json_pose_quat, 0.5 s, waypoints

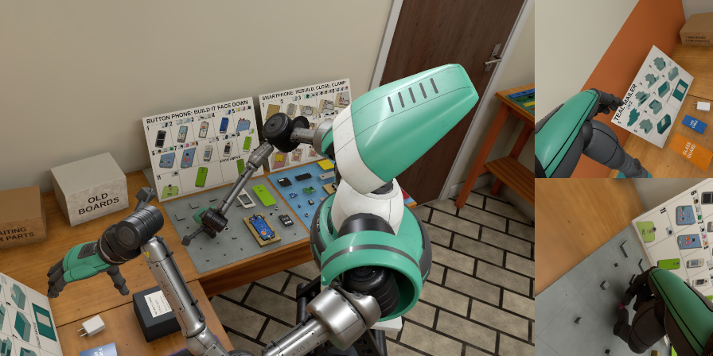R 402 -338 824, -25 -28 -93, 68 -73 3, 0, tips 18 35 105, 19 56 108, 6 43 69, -10 41 61, -21 40 55. L 530 276 1293, 0 0 -100, -100 0 0, 96, tips 15 12 123, 21 -106 124, 4 -106 125, -13 -107 122, -28 -104 102. Base. Camera 237 854 2098, 0 -76 -64, -99 -9 11
{"right": {"position": [0.402, -0.338, 0.824], "rotation": [0.085, 0.915, 0.355, -0.172], "gripper": 0.000, "thumb": [0.018, 0.035, 0.105], "index": [0.019, 0.056, 0.108], "middle": [0.006, 0.043, 0.069], "ring": [-0.010, 0.041, 0.061], "little": [-0.021, 0.040, 0.055]}, "left": {"position": [0.530, 0.276, 1.293], "rotation": [0.000, 0.707, -0.707, 0.000], "gripper": 0.096, "thumb": [0.015, 0.012, 0.123], "index": [0.021, -0.106, 0.124], "middle": [0.004, -0.106, 0.125], "ring": [-0.013, -0.107, 0.122], "little": [-0.028, -0.104, 0.102]}, "base": [0.000, 0.000, 0.000]}

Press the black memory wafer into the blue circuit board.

{"right": {"position": [0.402, -0.337, 0.832], "thumb": [0.018, 0.039, 0.106], "index": [0.019, 0.051, 0.107], "middle": [0.006, 0.043, 0.075], "ring": [-0.010, 0.040, 0.066], "little": [-0.022, 0.039, 0.059]}}
